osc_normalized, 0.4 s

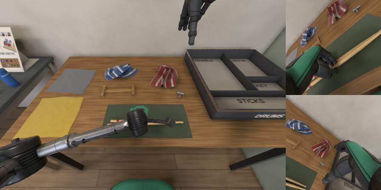R 510 -139 396, 0 0 -100, 100 0 0, 96, tips 15 -12 123, 21 106 124, 4 106 125, -13 107 122, -28 104 102. L 387 -1 43, 0 2 -100, -100 5 0, 9, tips 15 -33 124, 21 -58 126, 4 -57 125, -13 -55 122, -28 -53 109. Base. Head 0 43. Camera 120 0 534, 67 0 -74, 0 -100 0

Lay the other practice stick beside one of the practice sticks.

[0.000, 0.000, 0.000, 0.000, 0.000, 0.000, -1.00, 0.000, 0.000, 0.000, 0.000, 0.000, 0.000, 0.000, 0.000, 0.000, 0.000, 0.000, 0.000, 0.000, 0.000, 0.000, -0.015, -0.007, -0.023, 0.000, 0.000, 0.000, 1.00, 0.000, 0.000, 0.000, 0.000, 0.000, 0.000, 0.000, 0.000, 0.000, 0.000, 0.000, 0.000, 0.000, 0.000, 0.000, 0.000, 0.000, 0.000, 0.000, 0.000]
